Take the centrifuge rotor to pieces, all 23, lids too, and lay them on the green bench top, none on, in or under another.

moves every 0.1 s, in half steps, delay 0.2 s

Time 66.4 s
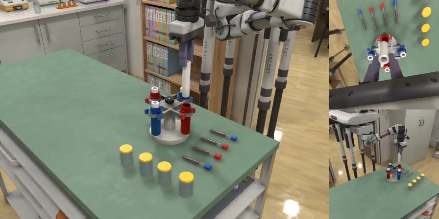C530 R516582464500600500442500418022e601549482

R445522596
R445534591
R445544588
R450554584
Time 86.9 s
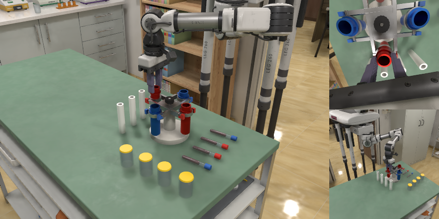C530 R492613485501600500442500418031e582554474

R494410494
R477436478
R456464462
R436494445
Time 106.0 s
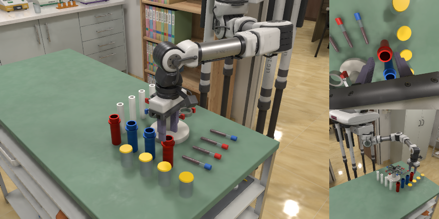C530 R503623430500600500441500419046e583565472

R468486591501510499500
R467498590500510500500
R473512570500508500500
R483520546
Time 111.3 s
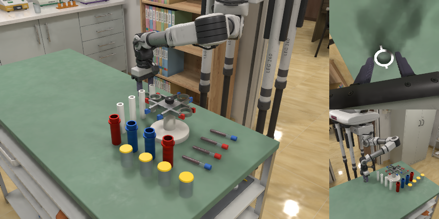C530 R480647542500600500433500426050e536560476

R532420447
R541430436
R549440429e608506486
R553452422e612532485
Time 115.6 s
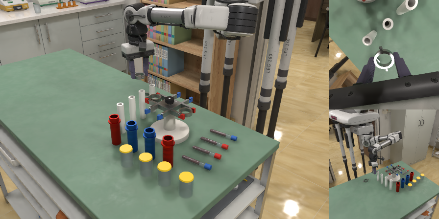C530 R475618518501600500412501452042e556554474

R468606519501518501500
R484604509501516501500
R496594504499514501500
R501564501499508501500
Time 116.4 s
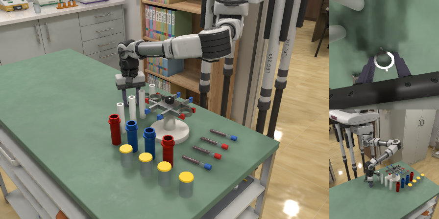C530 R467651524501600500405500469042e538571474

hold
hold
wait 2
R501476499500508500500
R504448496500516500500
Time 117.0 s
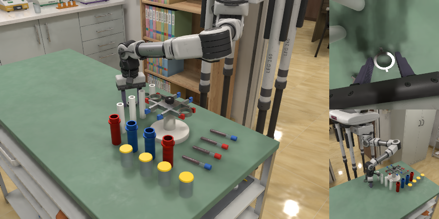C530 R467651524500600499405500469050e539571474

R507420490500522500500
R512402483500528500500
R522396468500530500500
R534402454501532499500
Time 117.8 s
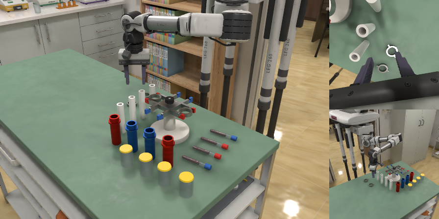C530 R474621514500600500400500501050e554557473

R571464418500530497500
R572472416501530499500
R569482413500532500500
R569492410499532499500
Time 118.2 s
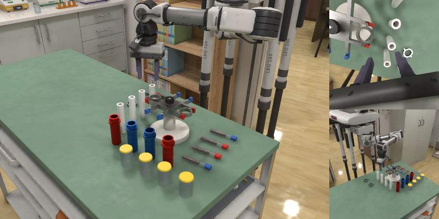C530 R488611497500600500403500524050e575556473

R570500411499532499500
R570508414499532499500
R570524414500532500500
R566538418500530500500
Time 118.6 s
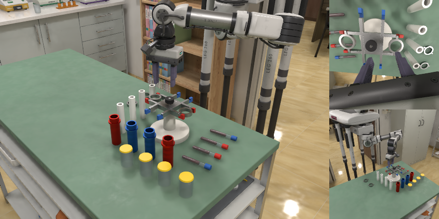C530 R502608479500600500411500546050e592561475

R548548440499526499500
R528550465499520499500
R512532486
hold
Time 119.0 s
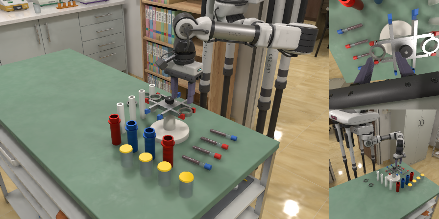C530 R515615463500600500423499564050e604569478

R500500500
hold
R497504500500502500500
R500516500
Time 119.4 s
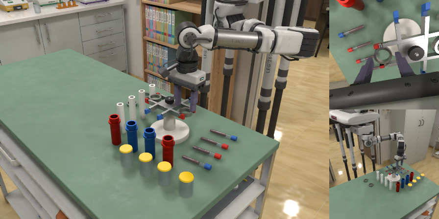C530 R517619461500600500426500567050e605572478

R501526499500500500487
R503522497
R501512499
hold
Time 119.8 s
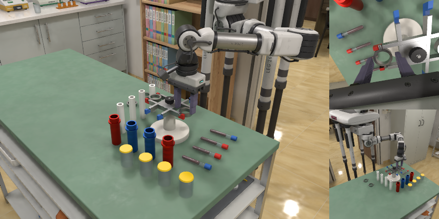C530 R517622461500600500426500567050e605573478

hold
hold
hold
R500500500500500500494
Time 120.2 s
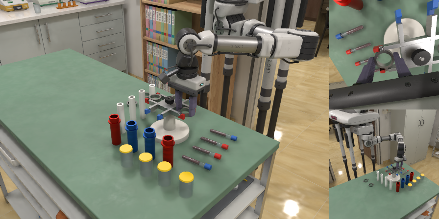C530 R517624461500600500426500567042e605574478

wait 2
R499474499
R492446500
R473430515
R450430534
R429442553
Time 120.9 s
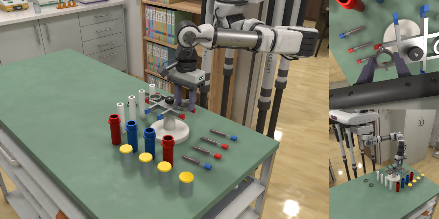C530 R516617461500600500426500567042e604571478

R418458564
R413474568
R411486566
R408500563
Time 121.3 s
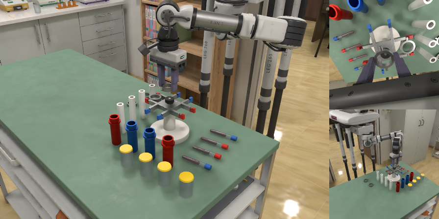C530 R501606472500600500426500567042e592563475

R406510561
R408522563
R411534563
R415548561
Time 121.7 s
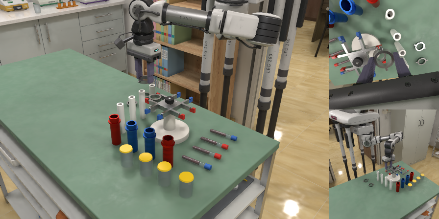C530 R482606486500600500426500567042e572560472

R422562557
R434576552
R445586544
R455596531
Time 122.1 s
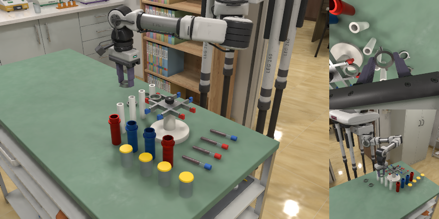C530 R464617498501600500426501567042e552563472

R463604522
R474606511
R487598504
R496570501
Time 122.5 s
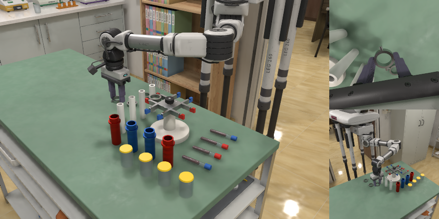C530 R455638505500600500426500567042e540572473

R499538501499500501515
R499514501500500500508
R500504500500500500500
hold
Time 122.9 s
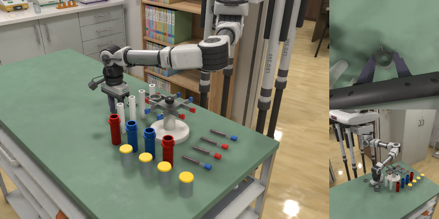C530 R454651505500600500426500567042e538579474

hold
hold
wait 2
R500478500
R501456499
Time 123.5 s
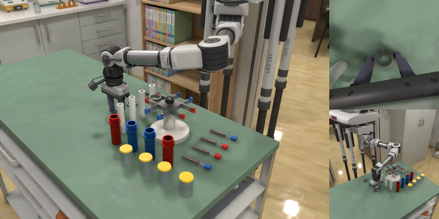C530 R454651505500600500426500567050e538580474

R510432493
R523418489e527466494
R539416483
R552422476
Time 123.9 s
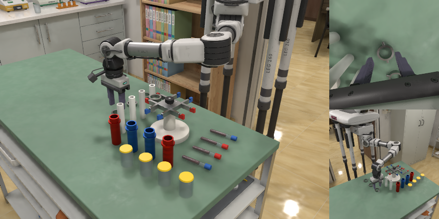C530 R455641504500600500426500567050e539575473

R562430469
R569440462
R575450459
R580460460
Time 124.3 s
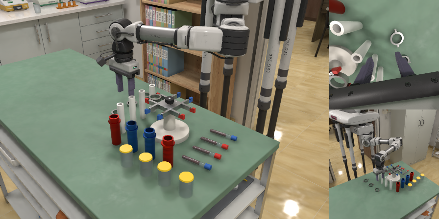C530 R467625499499600500426500567050e551568471

R585472458
R586484457
R570500464
R547514474
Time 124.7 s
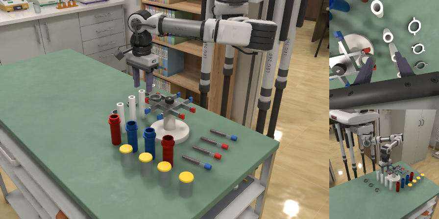C530 R484617490500600500426500567050e570564471

R523514486
hold
R500500500
hold
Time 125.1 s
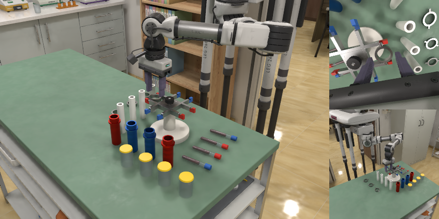C530 R493619485500600500426500567050e582566472

R500504500
R500520497
R500534494500500500487
R500528497
R500514500
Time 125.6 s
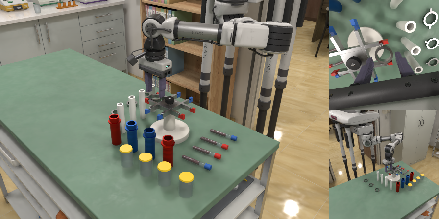C530 R493620485500600500426500567050e582566472

hold
hold
hold
R503504500500500500494
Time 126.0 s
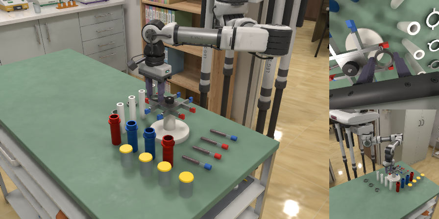C530 R492624485500600500426500567042e582568471

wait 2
R503484500
R497462500499502499500
R469444499499504499500
R436446500500504500500
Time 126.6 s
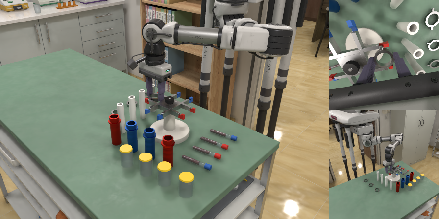C530 R492622485499600500426500567042e582568471

R408468499500504500500
R397494502500506500500
R394514501500506500500
R397528499499506501500
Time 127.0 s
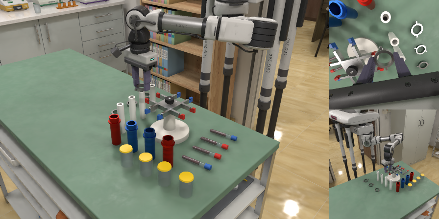C530 R478613485500600500428500570042e570562471

R402542499499506501500
R409552500499506501500
R421564504499506501500
R432574504499506501500
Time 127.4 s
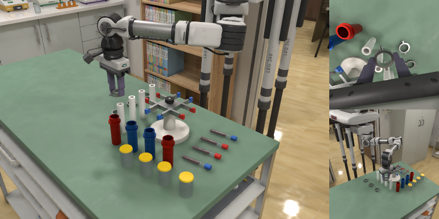C530 R457619485501600500432501573042e548565472

R445586506500506503500
R456594506501506501500
R472592502500506500500
R487582498499504501500
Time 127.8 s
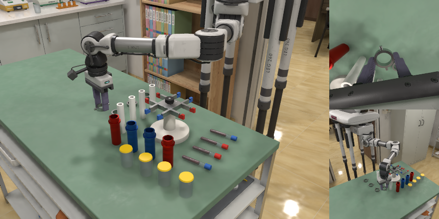C530 R443635486500600500435500576042e534573475

R497554497
R501528499500500500514
R503510500500500500508
hold
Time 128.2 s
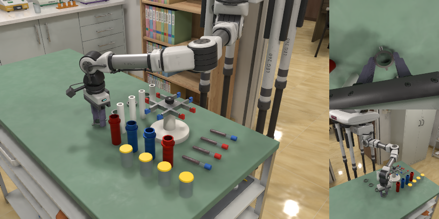C530 R441650486500600500437500577042e530581477

hold
hold
hold
hold
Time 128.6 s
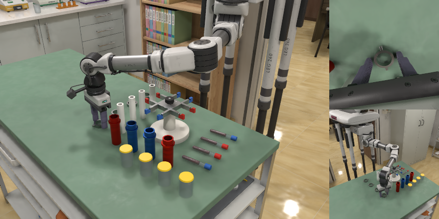C530 R441651486500600500437500577051e530582476

hold
R500480503500502500500
R503456506500506500500
R510430504500510500500
R521414502500512500500
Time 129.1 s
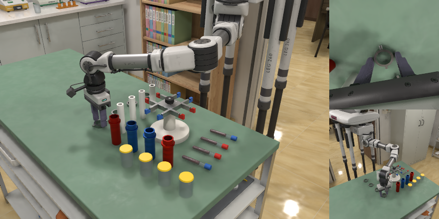C530 R441648486500600500438500578050e530581476

R536408494500514500500
R550412489500516500500
R565422485501516499500
R580432482501516499500e575474484
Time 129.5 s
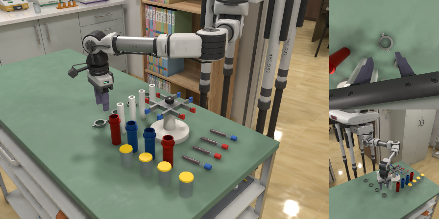C530 R447630486499600499445500584050e535572475

R591444480501516499500
R597454480500516500492
R598464476500516500500
R598474473500516497500
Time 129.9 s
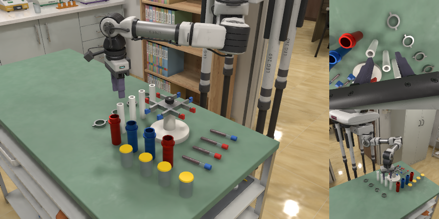C530 R464617482499600500455500589050e551566472

R600482474500516497500
R601488476501516499500
R601494476501516499500
R595502478500514500500
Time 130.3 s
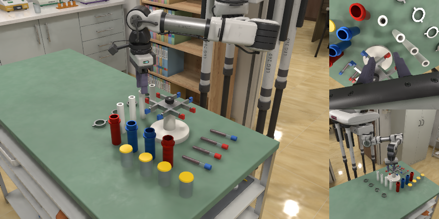C530 R484611477500600499466501594042e571564471

R578512484500512500500
R555518489501510499500
R527514494
R509506497
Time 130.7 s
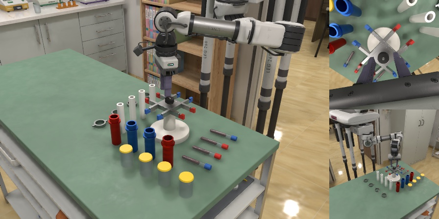C530 R503612473499600500476500597042e591566474

hold
hold
R500526500500506500500
R499546499500512500484
R499540499
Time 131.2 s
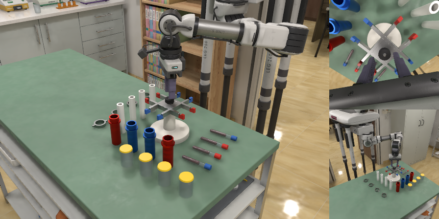C530 R505613472500600500477500597042e594568475

R499518501
hold
hold
hold
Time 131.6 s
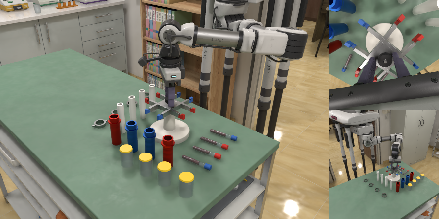C530 R505621472500600500482500598033e594571474

hold
R501502499500500500496
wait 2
R499500499499478499500
R499500499499452499500
R500500500500422500500
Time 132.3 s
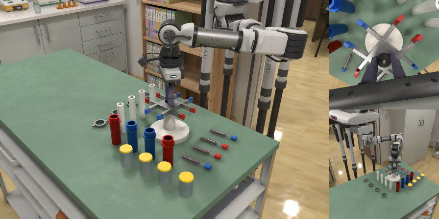C530 R505621473500600500481500598029e595571474

R500500500500400500500
R500500500500390500500
R500500500500388500500
R499500501500388500500
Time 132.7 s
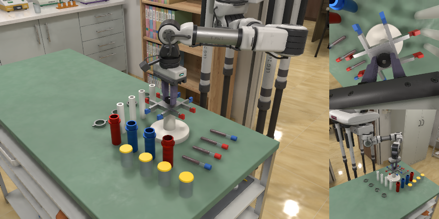C530 R504621473500600500429500570029e594569474

R499500501500386500500
R499500501500386500500
R499500501500388500500
R499500501500388500500
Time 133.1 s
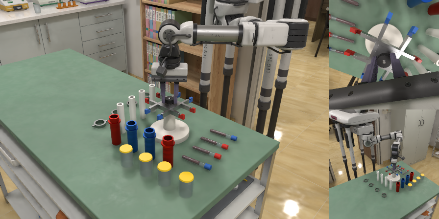C530 R504620473500600500400500496029e595564475

R497500503500388500500
R497500503500388500500
R499500501500388500500
R499500501500386500500
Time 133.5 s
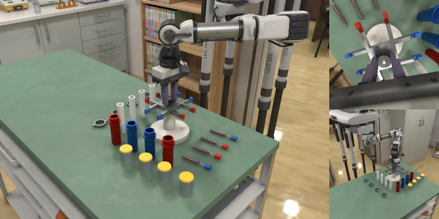C530 R504620473500600500434500425029e595559476

R499500501500386500500
R499500501500388500500
R497500500500388500500e496484504
R497500500500388500500e500508497
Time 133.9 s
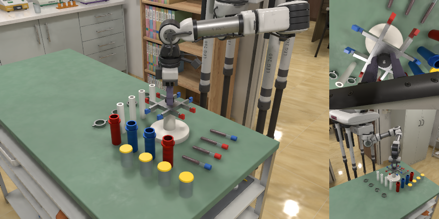C530 R504620473500600500511500401029e594553478

R497500500500386500500
R499498501500386500500e499504499
R499498501500388500500e500510497
R499498501500388500500
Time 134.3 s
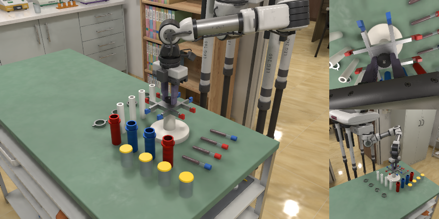C530 R504620473500600500580500440029e594551479

R499498501500388500500e497498500
R499498501500386500500e500506497
R499498501500386500500
R499496501500388500500e497498500
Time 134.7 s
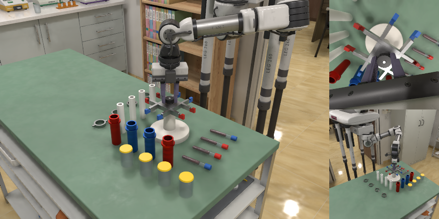C530 R504620473500600500599500517029e594551479

R497496500500390500500e500506497
R499496501500402500500
R499496501500422500500
R499496501500454500500
